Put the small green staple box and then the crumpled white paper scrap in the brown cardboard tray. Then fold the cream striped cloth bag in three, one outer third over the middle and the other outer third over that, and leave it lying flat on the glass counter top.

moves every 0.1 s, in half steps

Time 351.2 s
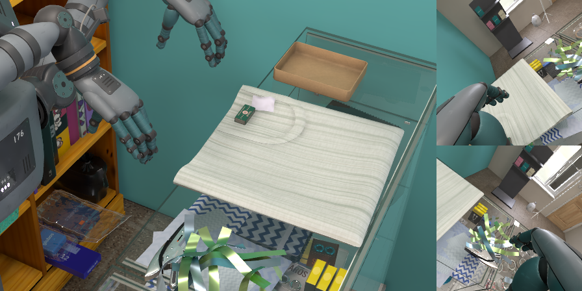C540 R468698488500600500589500455096t515488623i521606624m504606625r487607622l472604602e409655441 L494693550500600500410500545096t515512623i521394624m504394625r487393622l472396602e442686604

R497500499 L496498499
hold
Li501500500r500511501l500502501
L497500499i502500500m501500500r500542494l502524507
Li502500500m502500500r502563467l506554496
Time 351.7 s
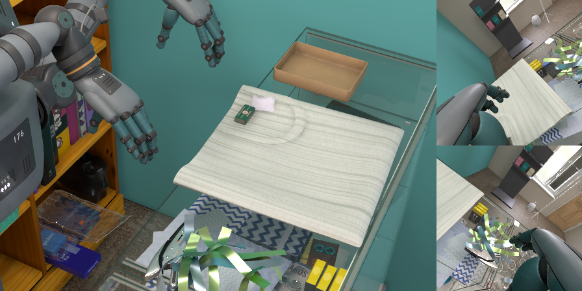C540 R468698488500600500589500455096t515488623i521606624m504606625r487607622l472604602e409655442 L494693550500600500410500545096t515512623i523395624m505394625r487424619l473412608e442686604

Lr503550448l507560468
Ll505537455
Ll501510466
Ll500500486
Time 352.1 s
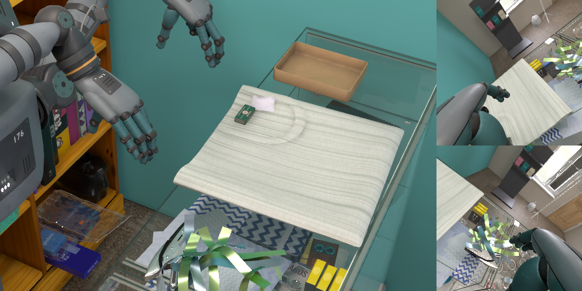C540 R468698488500600500589500455096t515488623i521606624m504606625r487607622l472604602e409655442 L494693550500600500410500545096t515512623i523394624m506394625r490461571l478462564e442686604

Li500502501r500499495l500499494
L507508508t500494501i500509501m500506500
L524522522t500489501i500514501m500512500
L542538539t500488501i501512500m500512500
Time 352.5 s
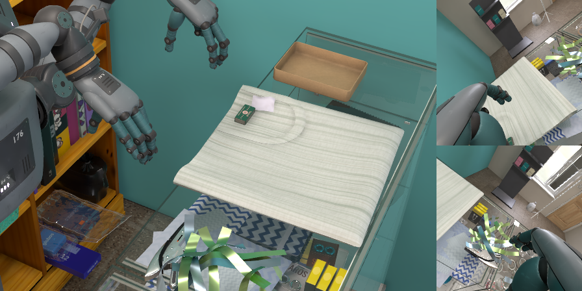C540 R468698488500600500589500455096t515488623i521606624m504606625r487607622l472604602e409655442 L496696553500600500410500545089t515506624i523404626m506400625r490460566l479461560e444689605

L557548553t500487500i501510500m500512500
L564554559t500488500i500511500m500512500
L566556558t500487500i500511500m500512500
L564560555503502497500t500498500i500499500m500504500e572604470
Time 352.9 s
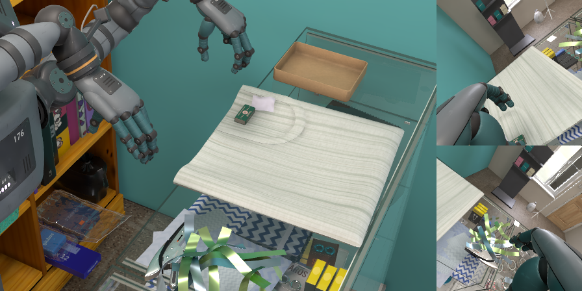C540 R468698488500600500589500455096t515488623i521606624m504606625r487607622l472604602e409655441 L511707565499600499411500545058t515490624i524419626m506416625r490460566l479461560e454707605

Re501502504 L561566551t500490499i500503499m500504499r500500499l500500499e557594469
L554574548502500499500t500499500i500504500m500503500r499500500e522568482
L543580547t500496500i500505500m500505500r499500500e503556491
L536582539t500492500i500504500m500505500r500500499e499556490
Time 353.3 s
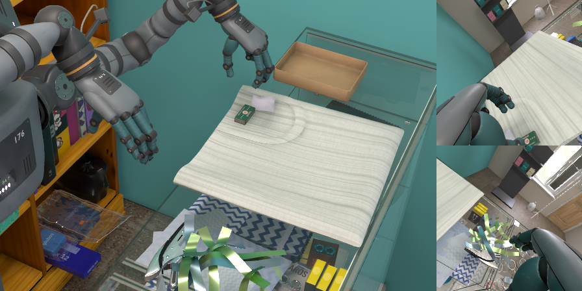C540 R468698488500600500589500455096t515488623i521606624m504606625r487607622l472604602e409655441 L525726577500600500411500545048t515485624i524422625m506422625r489460566l478461559e462724600

L529584530t501478497i499509499m500510498r501500497l501499498e496556489
L521576520t500497500i500502500m500502500r501500500l501500500
L515560514t500507501i500497501m501497501
L507534508i500495500
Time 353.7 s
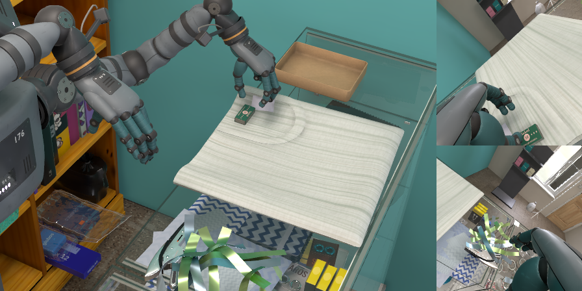C540 R468698488500600500589500455096t515488623i521606624m504606625r487607622l472604602e409655441 L530742582500600500411500545041t515480624i524424626m506424625r491460565l479461559e461736597

L501512502l500500501
L496500499500500500500
L496498499
hold
L494508502
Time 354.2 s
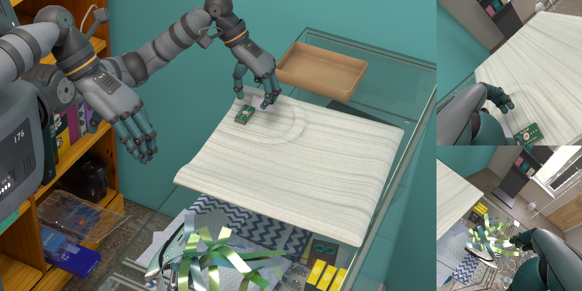C540 R468698488500600500589500455096t515488623i521606624m504606625r487607622l472604602e409655441 L530743582500600500411500545045t515483625i523423625m507423625r491460566l479461560e461737597

L486522509
L484534514
L484538514
L486536509
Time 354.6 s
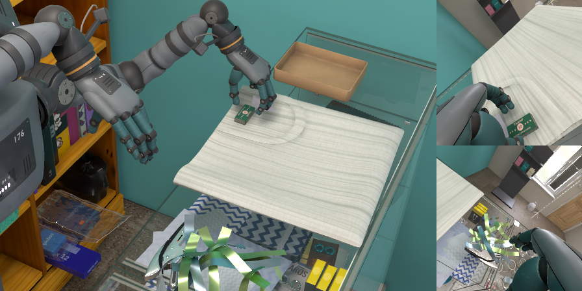C540 R468698488500600500589500455096t515488623i521606624m504606625r487607622l472604602e409655441 L528749585500600500411500545045t515483625i523423625m507423625r491460566l479461560e458743596

L492532503
L496530499
L496526499
L496518499
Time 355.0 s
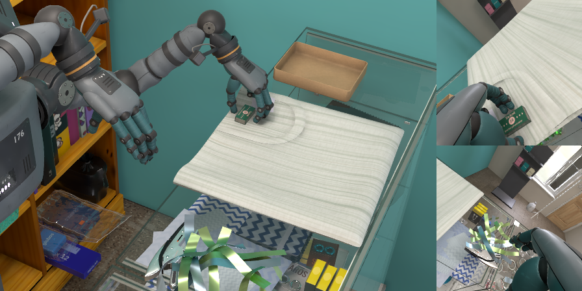C540 R468698488500600500589500455096t515488623i521606624m504606625r487607622l472604602e409655441 L527755585501600500411501545045t515483625i523423625m507423625r491460566l479461560e456748594

Lt500501500
Li501499501m499500501
hold
Lt500500499
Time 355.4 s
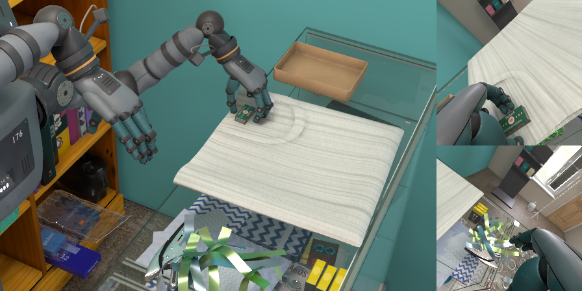C540 R468698488500600500589500455096t515488623i521606624m504606625r487607622l472604602e410655442 L527755585502600500411502545045t515483625i523424625m506423625r491460566l479461560e455748594

L496510499t500493500i500505500m500505500
L496498499t500488500i500510500m500511500
R496498499 L496494499i500512500m500512500
Lt500489500i500511500m500511500
